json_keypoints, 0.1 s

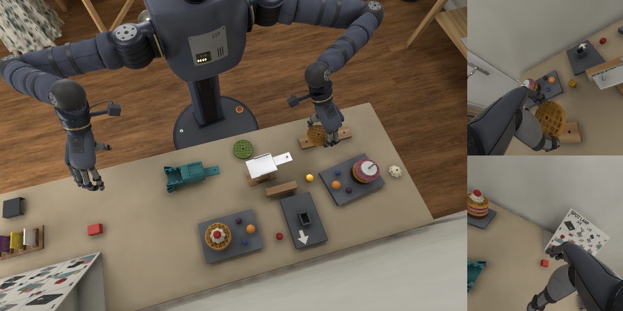R 380 -420 224, 0 0 -100, 91 -42 0, 96, tips 15 -12 123, 21 106 124, 4 106 125, -13 107 122, -28 104 102. L 487 245 108, 0 0 -100, -98 -22 0, 70, tips 15 -3 125, 24 -88 125, 6 -88 125, -10 -42 56, -22 -42 51. Camera 764 -169 932, -36 13 -92, 38 92 -2
{"right": {"points": [380.2, -420.5, 344.2, 327.4, -395.8, 224.4, 432.4, -445.0, 224.0], "thumb": [15.0, -12.0, 123.1], "index": [21.1, 105.7, 124.2], "middle": [4.0, 106.2, 125.3], "ring": [-12.5, 106.7, 121.6], "little": [-28.1, 104.4, 102.2]}, "left": {"points": [487.6, 245.5, 227.9, 443.4, 235.3, 108.0, 531.5, 255.2, 107.8], "thumb": [14.9, -2.7, 124.5], "index": [23.8, -87.8, 125.4], "middle": [6.4, -88.4, 124.9], "ring": [-10.4, -42.0, 56.2], "little": [-21.9, -41.9, 50.9]}}

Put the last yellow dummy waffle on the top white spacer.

{"right": {"points": [380.0, -420.4, 344.2, 327.0, -395.7, 224.4, 432.1, -444.8, 224.0], "thumb": [14.9, -11.9, 123.1]}, "left": {"points": [517.1, 265.9, 241.8, 482.0, 251.3, 121.9, 552.0, 280.0, 121.7], "thumb": [15.7, -16.8, 124.6], "index": [22.9, -79.1, 125.3], "middle": [6.5, -81.9, 124.2], "ring": [-10.6, -42.2, 56.1], "little": [-21.5, -41.9, 50.7]}}
